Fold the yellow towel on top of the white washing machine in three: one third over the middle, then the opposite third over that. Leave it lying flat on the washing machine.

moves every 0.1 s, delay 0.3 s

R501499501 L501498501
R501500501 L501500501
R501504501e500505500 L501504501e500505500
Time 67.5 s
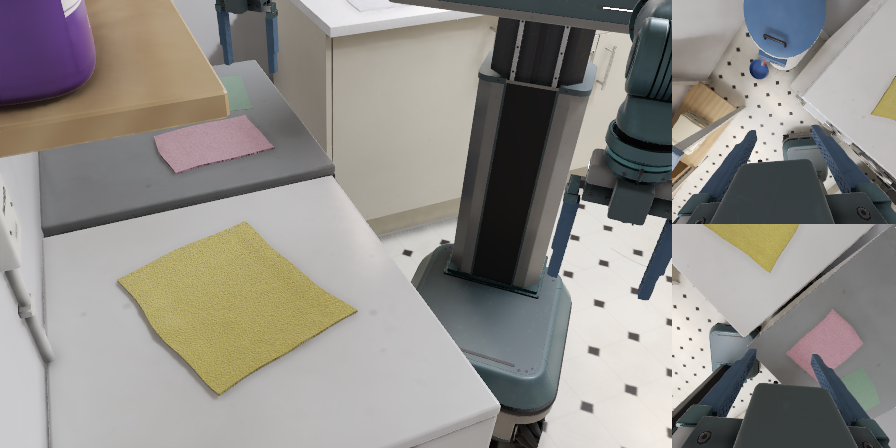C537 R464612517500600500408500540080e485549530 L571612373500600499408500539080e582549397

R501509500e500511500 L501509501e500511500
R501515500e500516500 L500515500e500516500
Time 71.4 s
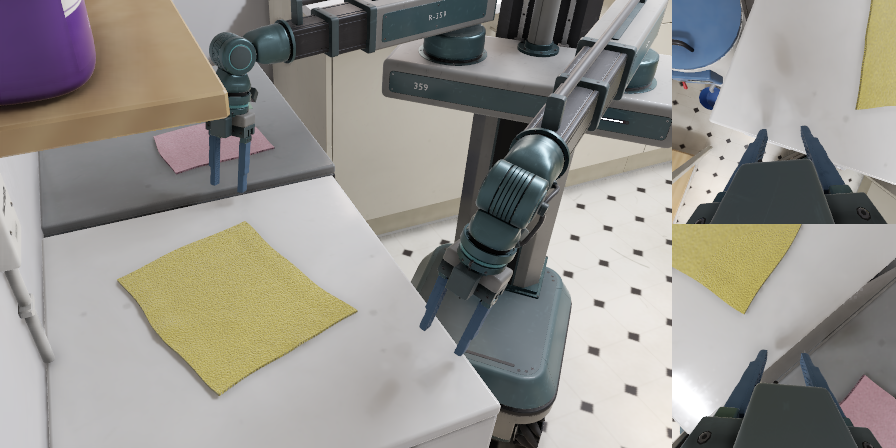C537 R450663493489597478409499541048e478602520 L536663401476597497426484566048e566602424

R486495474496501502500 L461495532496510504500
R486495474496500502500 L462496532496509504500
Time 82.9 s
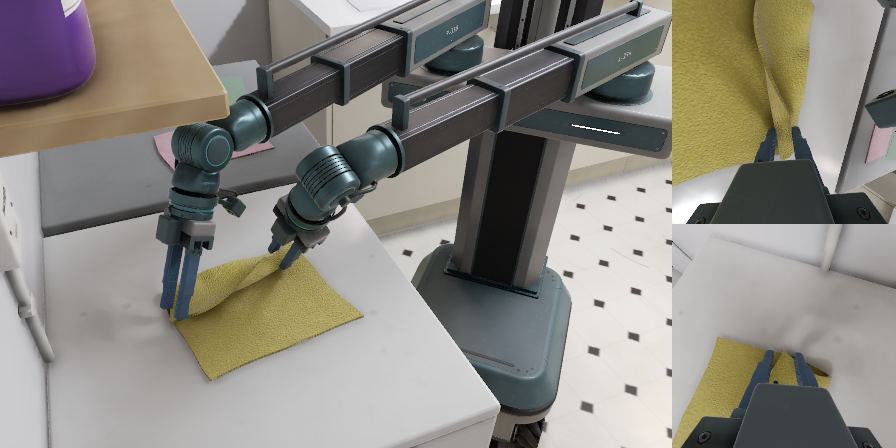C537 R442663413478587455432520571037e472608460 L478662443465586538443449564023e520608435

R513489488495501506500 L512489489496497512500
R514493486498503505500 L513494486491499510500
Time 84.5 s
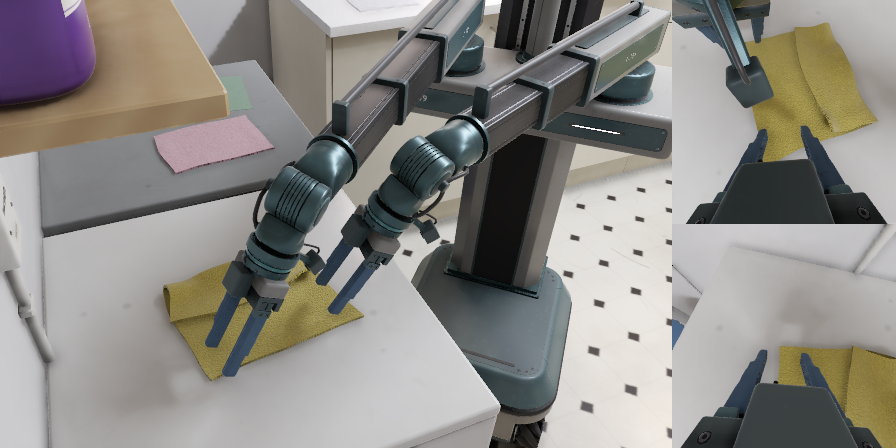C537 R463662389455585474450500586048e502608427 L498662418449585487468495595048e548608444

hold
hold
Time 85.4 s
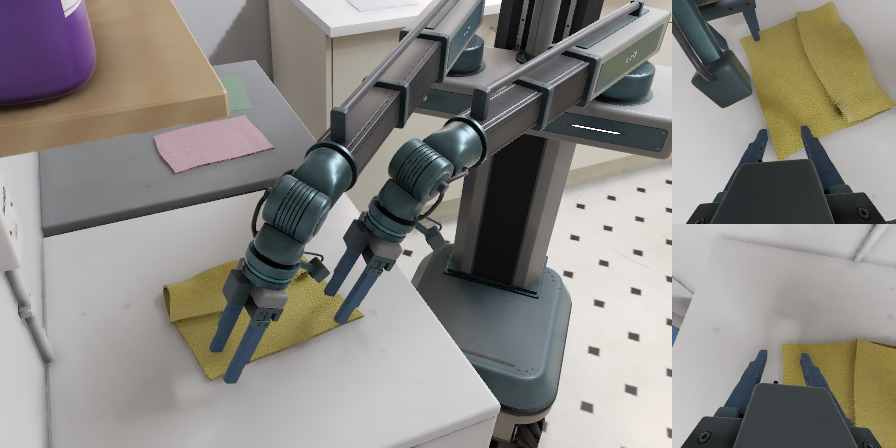C537 R462664390459589480459502591048e498608425 L501664415456589488478502597048e546608440

R501502501503501496500 L501502501503501496500
R501500501503500497500 L501501501502500497500
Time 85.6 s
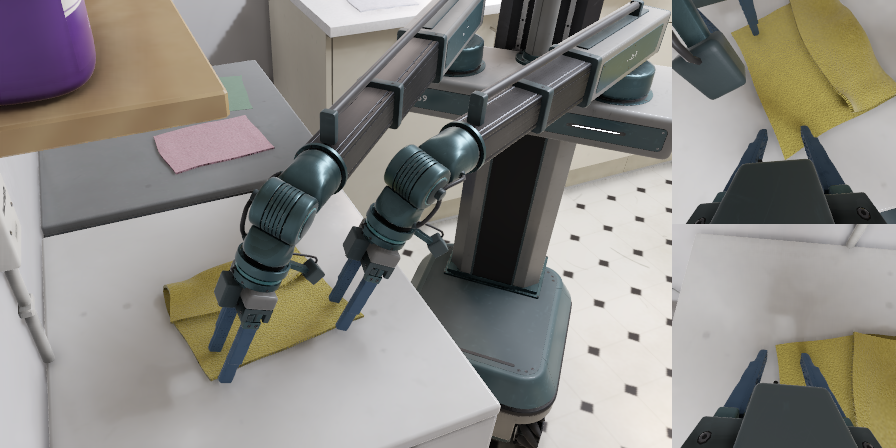C537 R461665391462591483464503593048e497608424 L502665413460591491484502599048e545608438

R500499501
hold
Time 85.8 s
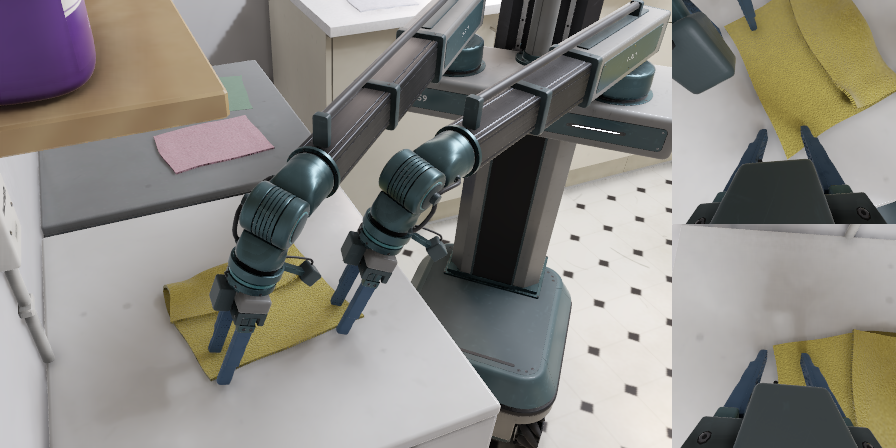C537 R461666391465593487466501594048e494608422 L502666413463593494486501599048e543608436

hold
R501498500500500500489 L500499500500500499489
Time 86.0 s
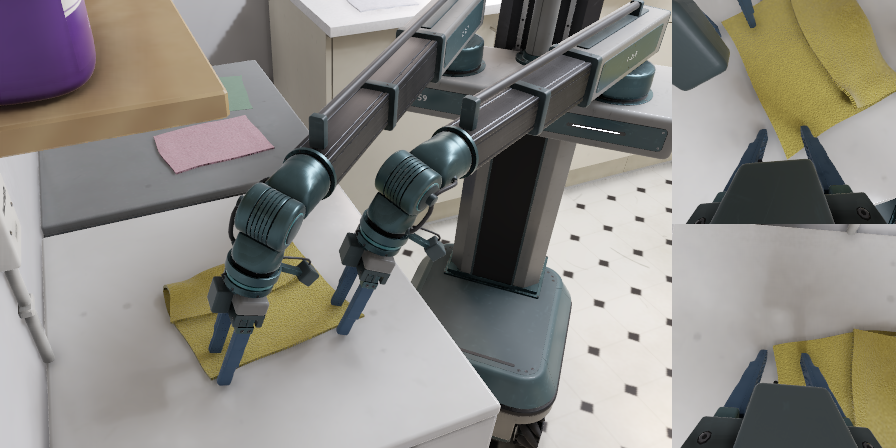C537 R461667391467594489466499594048e493608420 L502667413465593495486500599048e542608435

R500498501500500500479 L500499500500500499479
R500499502 L500499502
R499499504499500500468 L500499505500500500468
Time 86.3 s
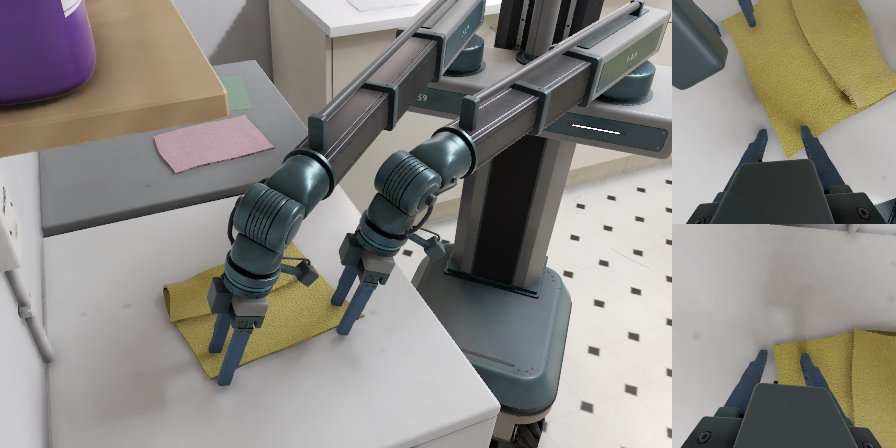C537 R461667391467594489466499594048e493608420 L502667413465594495485499599048e542608434

R499498505 L500499506
R499498505499500500490 L500499505499500500474
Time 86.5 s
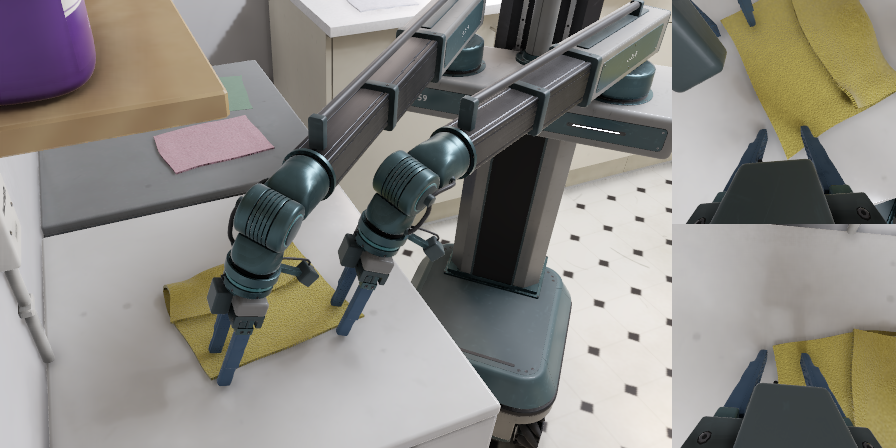C537 R461667391467594489466499594048e493608420 L502667413466594496486499599048e541608434

R499499505500500500492 L499499505
R498499505 L499499506500500500497
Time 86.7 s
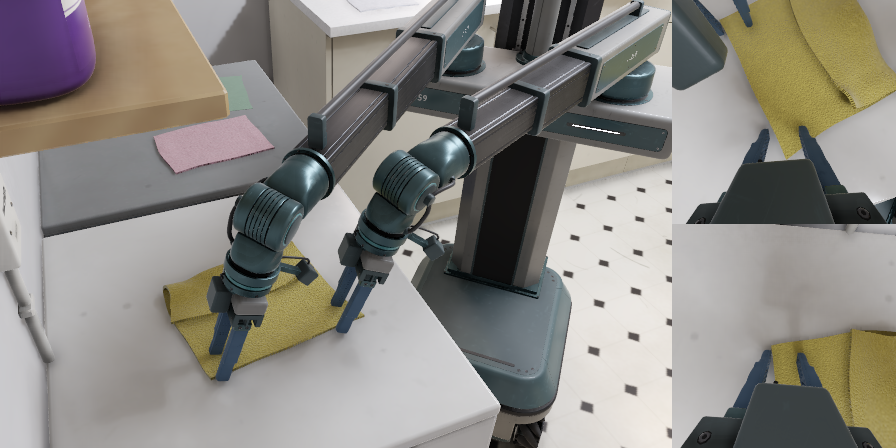C537 R460667393467594489467499594023e492608422 L502667415465594496486499599028e541608436

R498499504
L500499504
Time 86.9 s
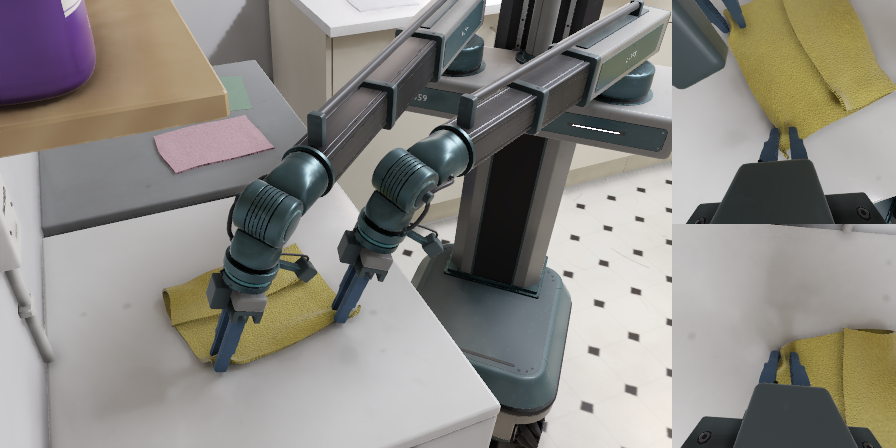C537 R460667393467594489466500594016e492608422 L502667415465594496486499599010e541608436

R499498502500500500490
R500498501499500500495
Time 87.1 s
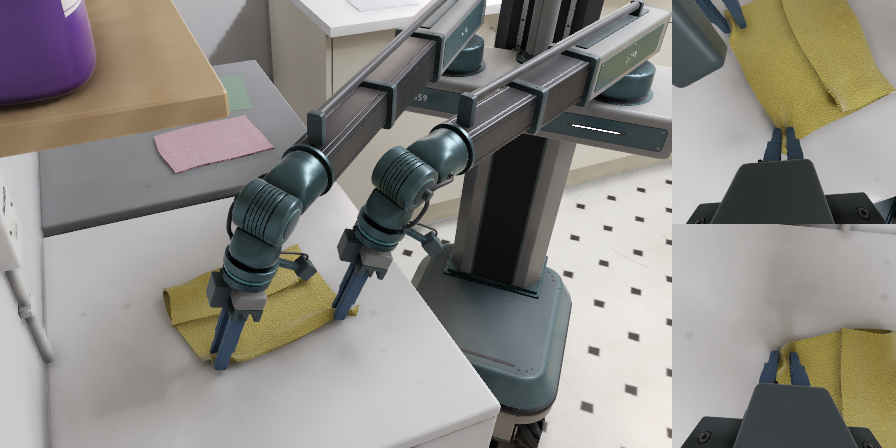C537 R460667394467594489466499594020e492608423 L502667416465594495485499599006e541608437

hold
hold
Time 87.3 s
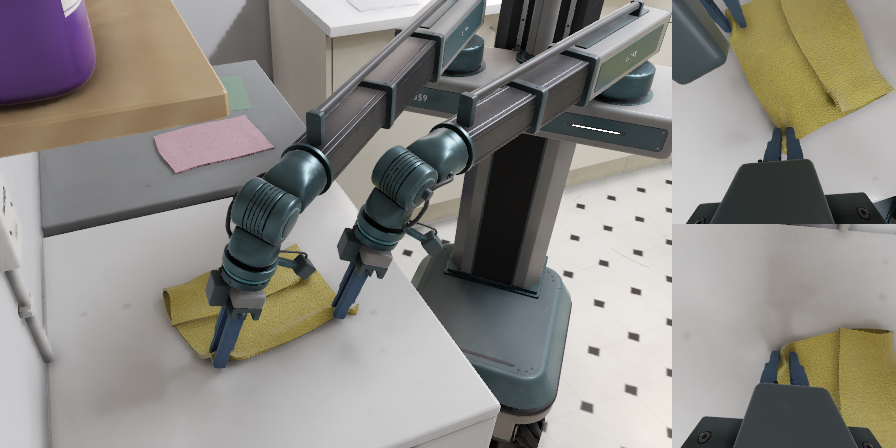C537 R460667395467594489467499594009e492608423 L502667417465594495485499599006e541608437

hold
hold
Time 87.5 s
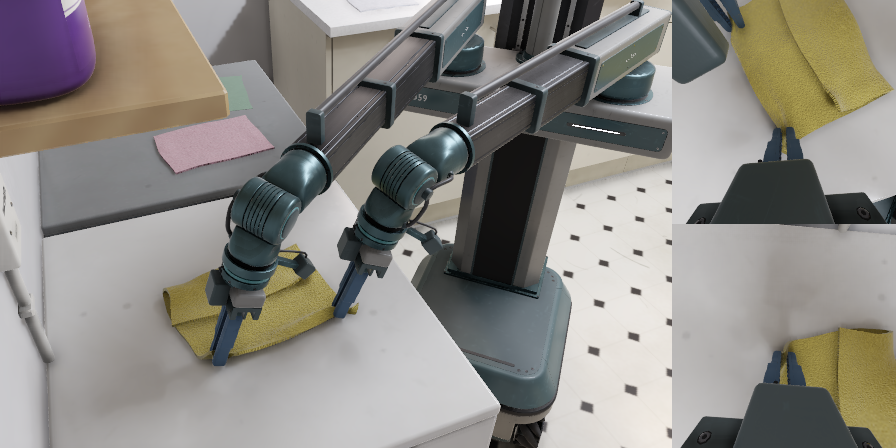C537 R460667395467594489466499594009e492608424 L502667417465594495485499599006e541608438

hold
hold
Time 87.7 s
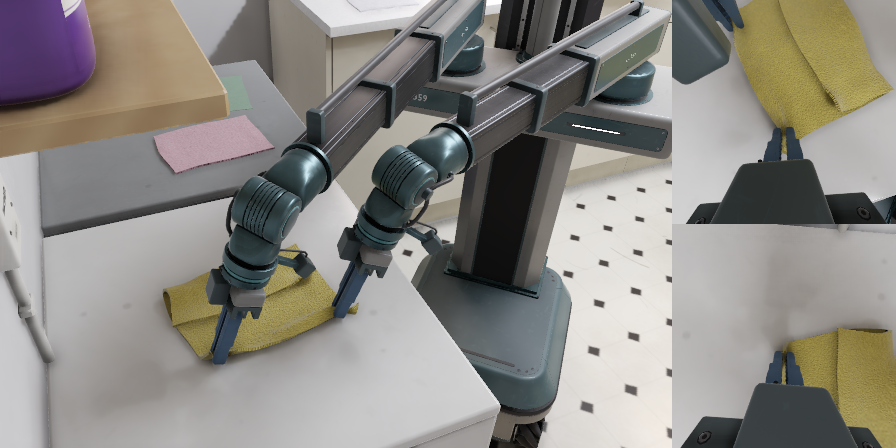C537 R460667395467594489467500594005e492608424 L502667417465594495485499599006e541608438

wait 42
R499498500499499500500 L499498502499500500500
R499496501493498500500 L499496503495499502500
R498493502487498500500 L498494504490498504500
R497491504484497499500 L498492505488497504500
R498490504484496498500 L498491505488496504500
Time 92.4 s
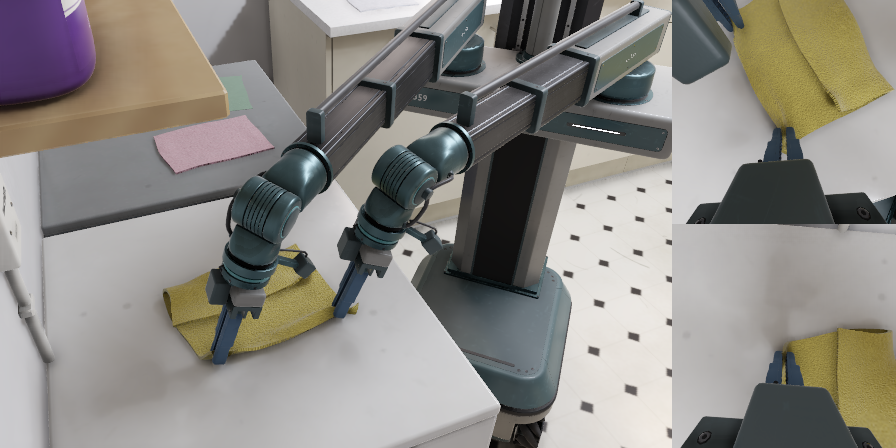C537 R460667395467594487466501594005e492608426 L501667417465593494485501599006e542608440

R498490504486496497500 L499491504489497503500
R499491503490497497500 L499492503492497502500
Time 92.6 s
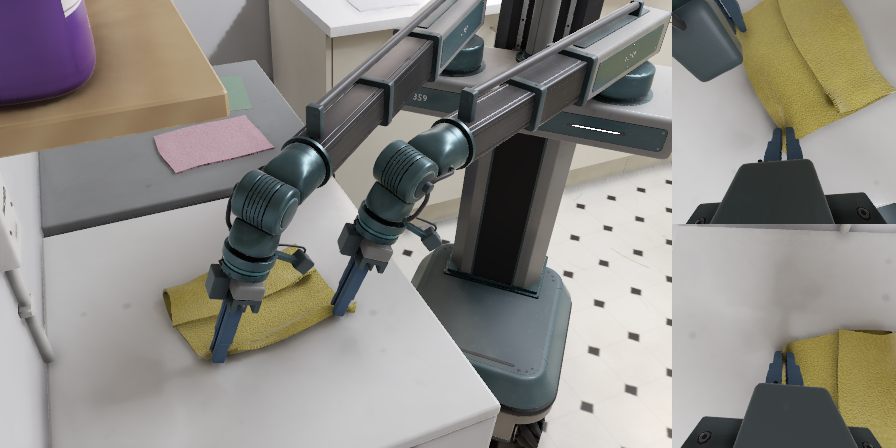C537 R459666395468592480465508593005e492608430 L501666417463592488484506598006e543608443

R499494502494499498500 L499495501496498501500
L500497501
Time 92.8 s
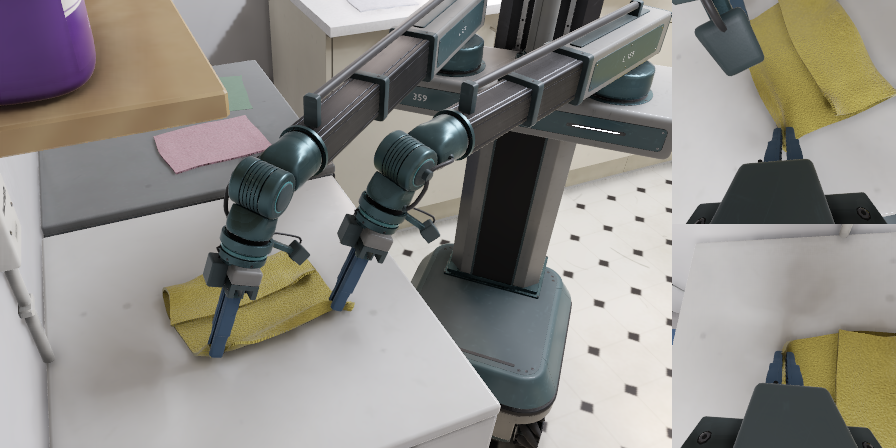C537 R459665396470590468462520591005e490608438 L500664418461590479481515597005e544608449

L501498501499500500500
hold
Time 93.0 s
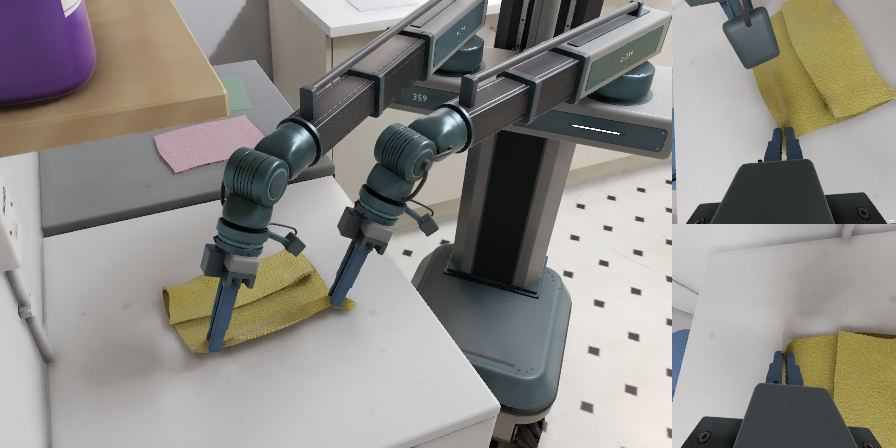C537 R458663397474588460461529587005e488608444 L500663419460587472478521595005e544608454

hold
hold
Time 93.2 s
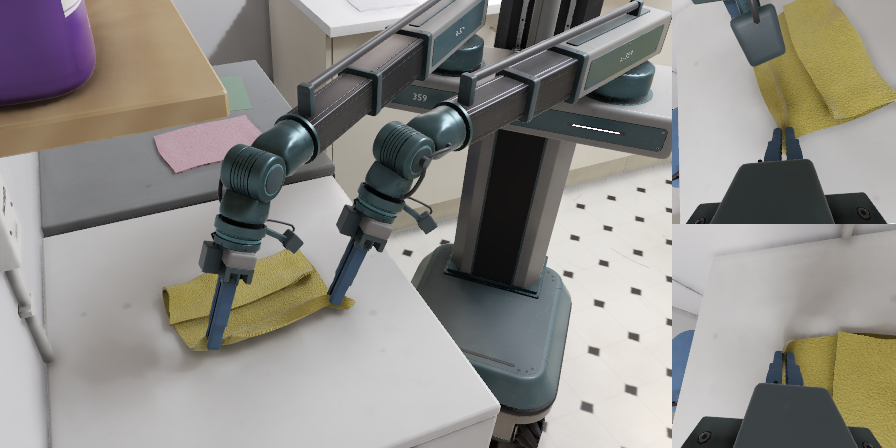C537 R458663397474587459461530587005e488608444 L500663419460587471478522595005e544608454

hold
hold
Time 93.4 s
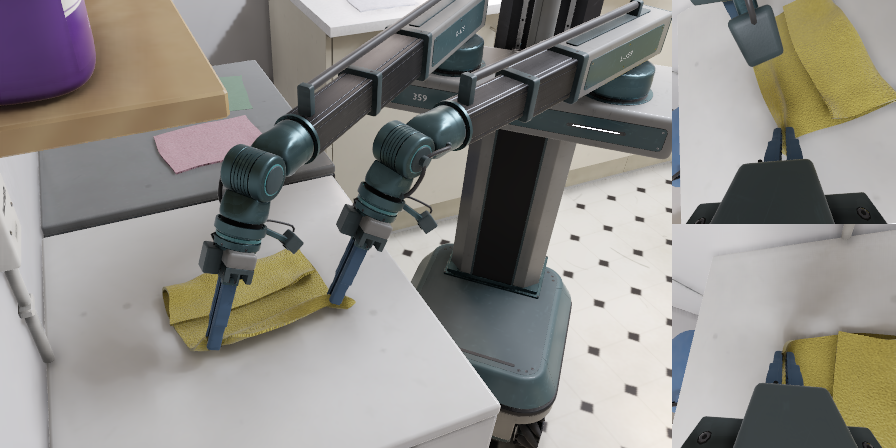C537 R458663397474587459461530587005e488608444 L500663419461587471478522595005e544608454

L502499501
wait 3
R500495502496498497500 L500495502496498500500
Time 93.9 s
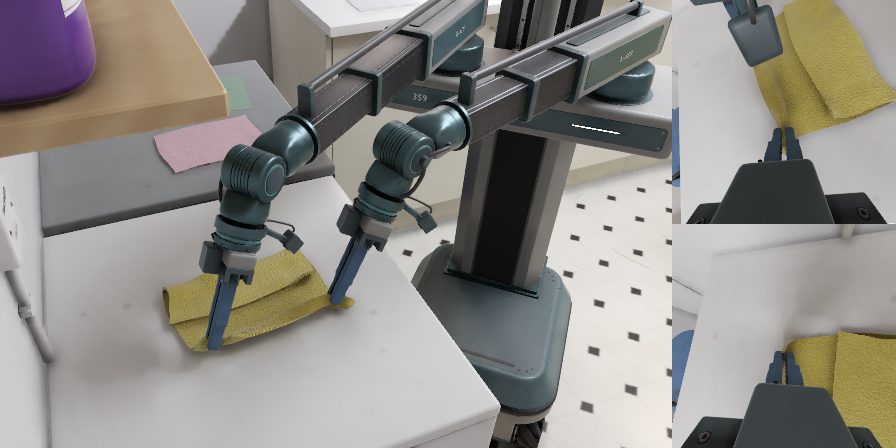C537 R458663397474587459461530587005e488608444 L500663419461587471478522595005e544608454

R499492504492496494500 L499492503492496500500
R497489506489494492500 L498490506490494499500
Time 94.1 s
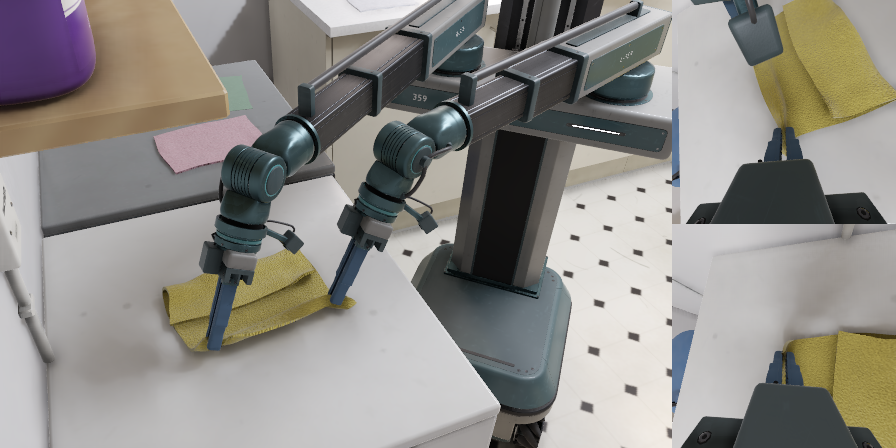C537 R458663397474587459461530587005e488608444 L500663419460587471478522595005e544608454

R496488506488493490500 L497489506489493499500
R495488508488493489500 L496488508488491499500
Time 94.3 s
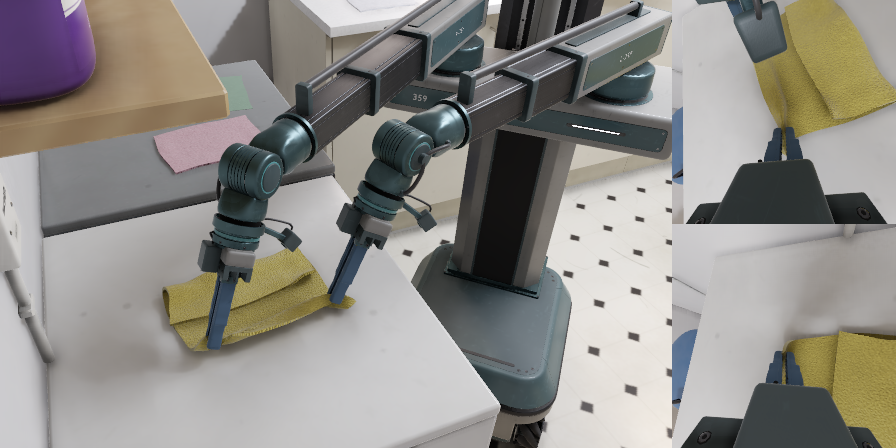C537 R458662397477586455460534585005e487608445 L500662419461586466476526594005e544608456

R494486511489492489500 L495487510489490500500
R492484515490491491500 L492485514491489503500
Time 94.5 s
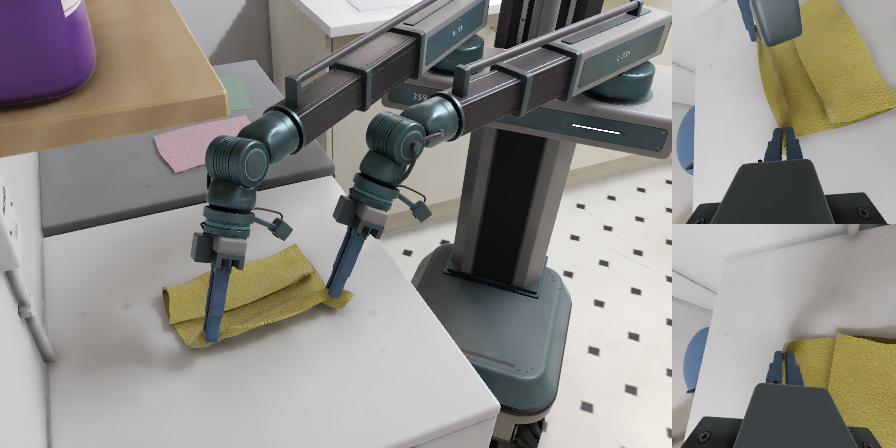C537 R457660399485584447459543580004e483608450 L499660421464583458472533590005e543608461

R489484519491492495500 L489485517493488507495
R487488522493494502500 L487488520497489510500
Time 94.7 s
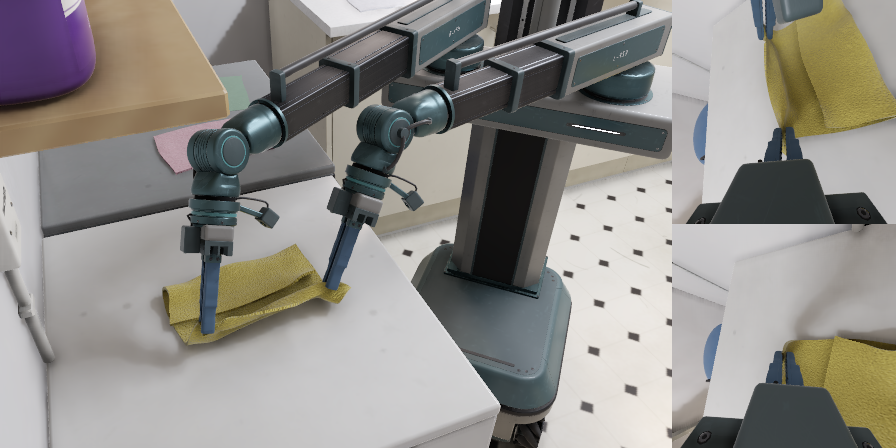C537 R456658401498579438459556572004e473608459 L497657423468578447464542583005e539608471

R486492524496496508500 L486493522502491513500
R488497521499500512500 L488498520507496513500
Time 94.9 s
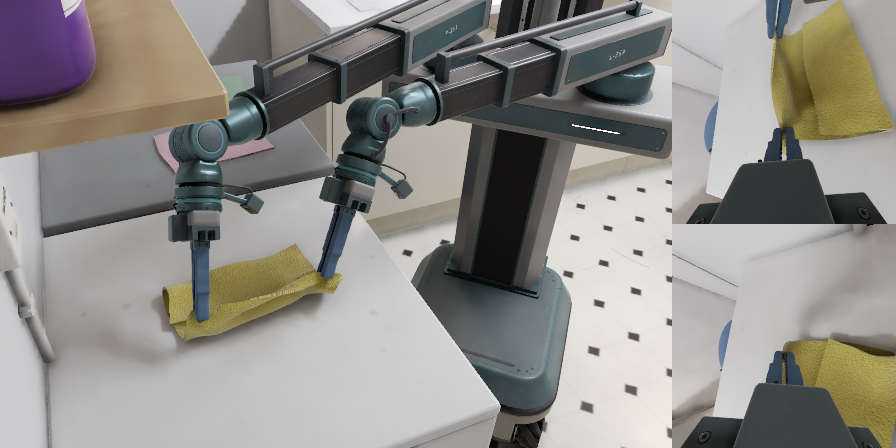C537 R453655405505574433457562566004e467608465 L495654427470574440455545577005e536608477

R491500517502503514500 L490501516511501513500
R493503514505505515500 L492504513513503511500
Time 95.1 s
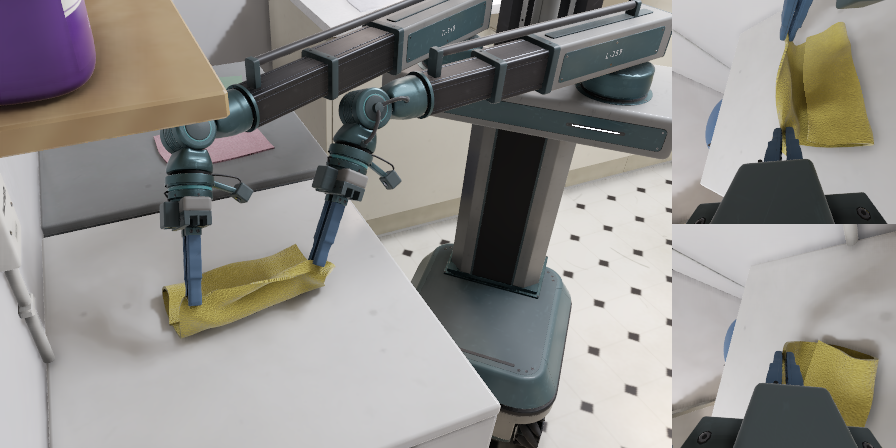C537 R451654409505572431453563562004e466608468 L492653430468572438448541575005e535608480

R493504512507506515500 L493505512514505509500
R494506511510506514500 L494506511515506507500
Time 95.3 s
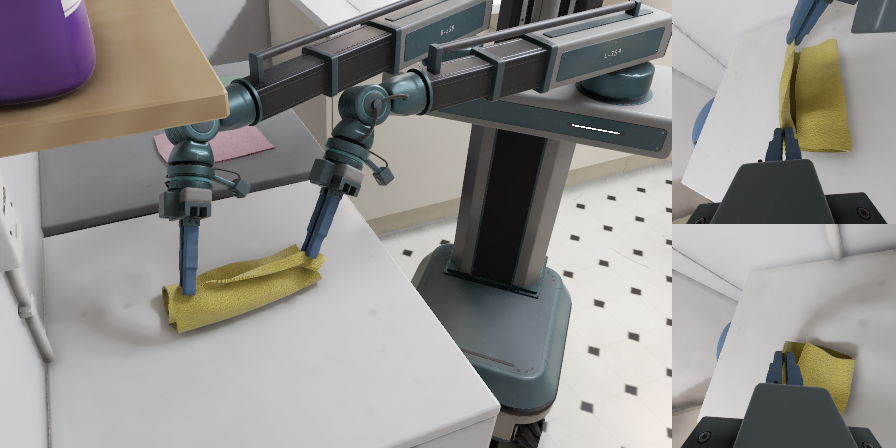C537 R447654414495573431447556563004e468608474 L489654435460572444443528577003e536608482

R494507511512505512500 L495507510516505505500
R495507509512504509500 L495508509514504502500
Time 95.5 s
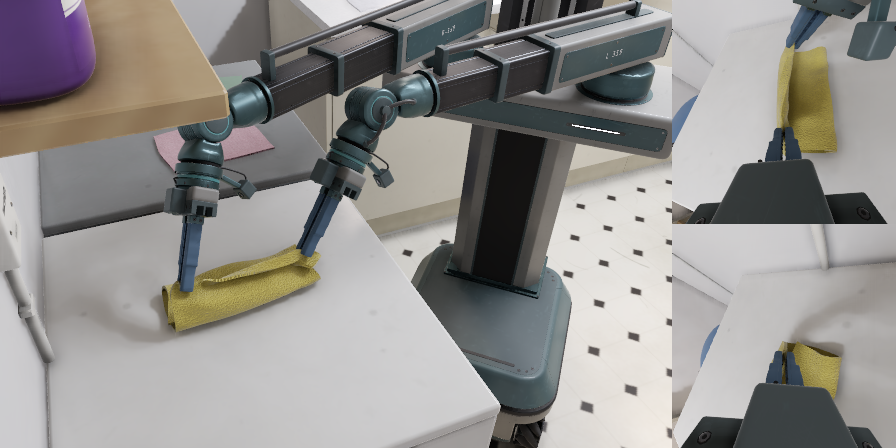C537 R446655417484575435444547568004e473608475 L487655437454575453444517581003e538608480

R496507508511504506500 L496507508512504499500
R497506506509503503500 L498506506509503498500
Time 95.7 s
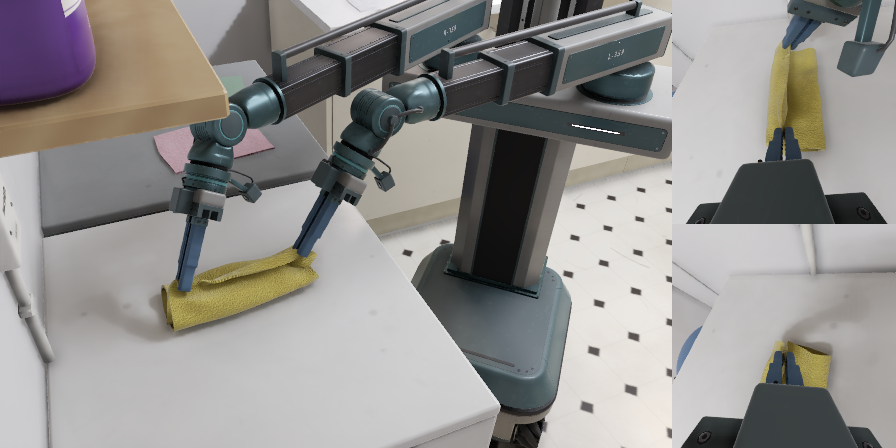C537 R444657419475578443443536574004e477608473 L486657439449578463446505584003e539608476

R498505505507501500500 L499505504506501497500
hold
